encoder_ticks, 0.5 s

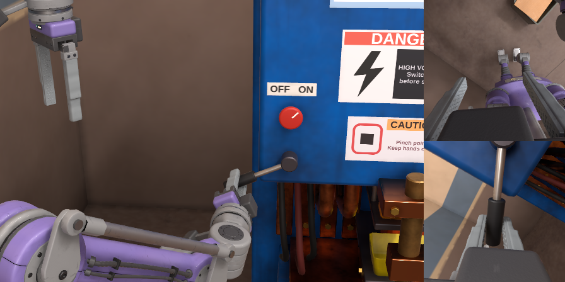R joints -14 22 118 99 32 -38, 630 117 1115, 70 71 0, 29 -29 -91, 21. L joints -3 2 32 0 83 3, 309 164 1342, 0 0 -100, 0 -100 0, 80. Torso joints 294. Camera -74 -723 1695, 55 72 -41, 79 -61 -2
1887,2297,3386,3180,2409,1620,21,2018,2076,2409,2044,2989,2079,80,294

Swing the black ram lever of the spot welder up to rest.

1878,2263,3333,3185,2399,1816,14,2017,2078,2409,2044,2989,2079,80,294
